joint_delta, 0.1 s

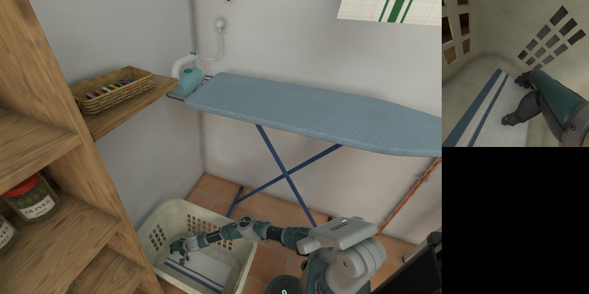R joints 56 16 -93 36 45 -24 51, 694 -130 26, 2 2 -100, 100 1 2, 88, tips 15 -5 124, 21 98 126, 4 98 125, -12 98 122, -28 99 105. Torso joints 86. Camera 221 311 1320, 33 -70 -63, -91 -42 0

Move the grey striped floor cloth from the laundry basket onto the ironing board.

R495487501471516513480499t500501500i500500500m500500500r500500500l500499500
